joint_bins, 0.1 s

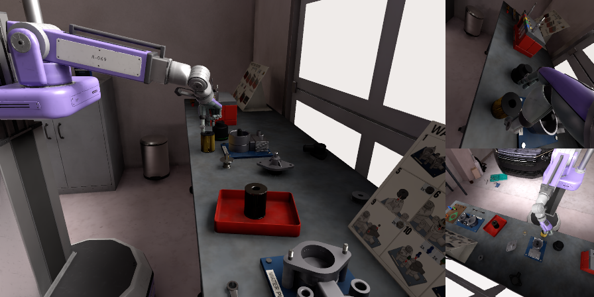R joints 1 77 33 38 -69 -83, 573 104 100, 0 0 -100, 33 95 0, 76, tips 15 2 122, 24 93 122, 7 93 123, -8 32 78, -18 32 70. Torso joints 714. Camera 596 -965 431, 3 93 -37, 100 -3 0

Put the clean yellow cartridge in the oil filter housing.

128 124 129 129 131 125 209 128 128 128 128 128 128 128 128 128 128 128 128 128 128 128 128
